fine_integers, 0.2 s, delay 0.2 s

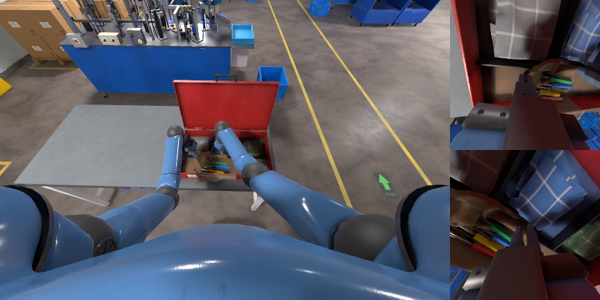R 593 12 862, 0 0 -100, 71 -70 0, 12. L 565 183 879, 3 -26 -97, -3 -97 26, 4. Base. Head 0 58. Camera 99 0 1671, 53 0 -85, 0 -100 0
59300,1227,86222,-28971,-12102,35,1217,56451,18281,87927,28790,-389,555,373,0,0,0,-11,10127

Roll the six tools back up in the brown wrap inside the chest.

59341,1244,85299,-29016,-12082,30,1217,56456,18283,87917,28779,-391,551,161,-4,13,6,-1,10127
